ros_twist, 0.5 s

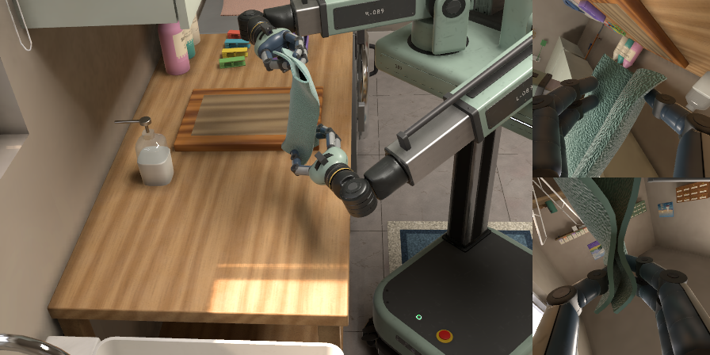R 515 -181 347, 28 96 10, -93 25 27, 2, tips 0 -13 146, 12 7 148, -12 6 147. L 511 -161 140, -28 -95 -10, 84 -20 -50, 50, tips 0 34 146, 12 -33 146, -12 -33 147. Camera 1302 800 1051, -45 -64 -62, -77 63 -9

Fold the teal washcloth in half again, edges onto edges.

right_twist: {linear: {x: 0.026, y: -0.010, z: 0.000}, angular: {x: 0.03, y: 0.10, z: 0.00}}
right_gripper: {position: 0.000}
right_thumb: {thumb_x: 0.000, thumb_y: 0.000, thumb_z: 0.000}
right_index: {index_x: 0.000, index_y: 0.000, index_z: 0.000}
right_middle: {middle_x: 0.000, middle_y: 0.000, middle_z: 0.000}
left_twist: {linear: {x: -0.005, y: 0.004, z: 0.006}, angular: {x: -0.04, y: 0.05, z: 0.00}}
left_gripper: {position: 0.051}
left_thumb: {thumb_x: 0.000, thumb_y: 0.000, thumb_z: 0.000}
left_index: {index_x: 0.000, index_y: 0.000, index_z: 0.000}
left_middle: {middle_x: 0.000, middle_y: 0.000, middle_z: 0.000}
